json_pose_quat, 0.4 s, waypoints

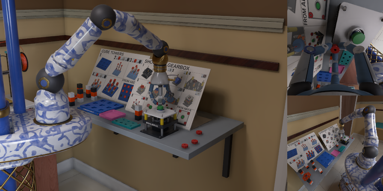R 538 -45 115, 0 0 -100, -100 -10 0, 21, tips 0 -18 146, 16 8 146, -16 9 146. Base. Camera -137 -1352 583, 40 87 -28, 91 -41 0
{"arm": {"position": [0.538, -0.045, 0.115], "rotation": [0.000, 0.741, -0.672, 0.002], "gripper": 0.021, "thumb": [0.000, -0.018, 0.146], "index": [0.016, 0.008, 0.146], "middle": [-0.016, 0.009, 0.146]}, "base": [0.000, 0.000, 0.000]}

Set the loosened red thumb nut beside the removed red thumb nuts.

{"arm": {"position": [0.538, -0.045, 0.128], "gripper": 0.006, "thumb": [0.000, -0.007, 0.140], "index": [0.001, -0.002, 0.137], "middle": [-0.002, 0.001, 0.138]}}
